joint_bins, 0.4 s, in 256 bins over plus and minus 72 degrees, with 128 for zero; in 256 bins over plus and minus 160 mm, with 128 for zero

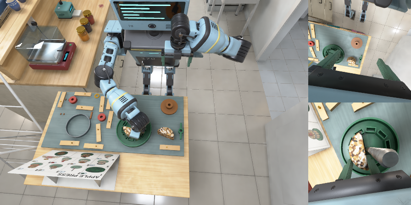R joints 128 4 -108 55 100 -95 -33, 609 -88 97, -3 -26 -97, -99 15 -1, 41. L joints 151 29 -71 101 131 -116 87, 344 123 396, 0 0 -100, 0 100 0, 110. Torso joints 409. Base. Camera 893 87 1051, -45 -7 -89, -8 100 -4

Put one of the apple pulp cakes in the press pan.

126 128 128 129 127 129 129 72 128 128 128 128 128 128 128 255 128 128 128 128
